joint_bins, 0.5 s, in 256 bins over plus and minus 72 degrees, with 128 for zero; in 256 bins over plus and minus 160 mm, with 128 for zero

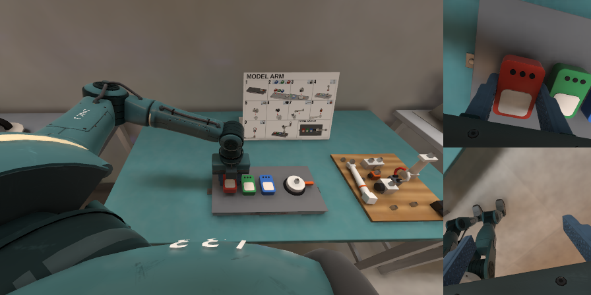R joints 48 88 -19 125 -73 115 -140, 296 -379 320, 0 0 -100, 0 -100 0, 110. L joints 77 48 -100 111 74 -75 98, 401 187 52, 0 0 -100, 52 -85 0, 46. Torso joints 484. Base. Head 31 45. Camera 99 41 552, 61 36 -71, 51 -86 0

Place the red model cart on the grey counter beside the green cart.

128 128 128 128 128 128 128 255 125 127 127 126 125 131 128 101 128 128 128 128 128 128
